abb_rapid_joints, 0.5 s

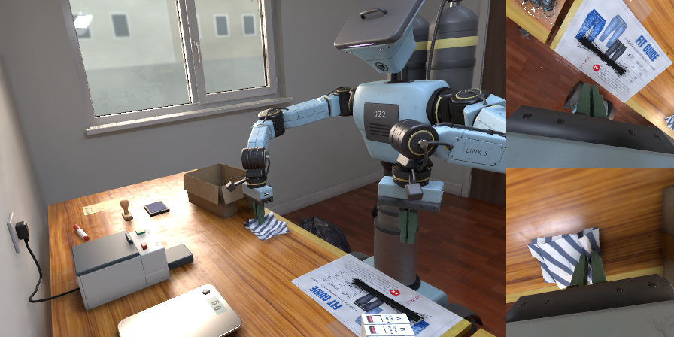R joints 83 20 -96 70 -94 80 -130, 540 -119 21, 0 0 -100, 0 -100 0, 8. L joints 70 57 -59 93 80 -105 57, 471 369 139, 0 0 -100, 42 -91 0, 3. Torso joints 181. Camera 1046 757 510, -47 -83 -30, -85 52 -9
T_ROB_R: MoveAbsJ [82.6,20.3,-96.2,69.6,-93.5,79.5,-129.8], vmax, fine, tool0;
T_ROB_R: g_MoveTo 8.3;
T_ROB_L: MoveAbsJ [70.0,57.1,-58.6,93.1,79.6,-104.7,56.7], vmax, fine, tool0;
T_ROB_L: g_MoveTo 2.6;
Set_torso [180.6];

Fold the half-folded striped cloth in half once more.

T_ROB_R: MoveAbsJ [82.3,17.5,-96.0,67.4,-93.6,79.7,-125.5], vmax, fine, tool0;
T_ROB_R: g_MoveTo 7.4;
T_ROB_L: g_MoveTo 6.3;
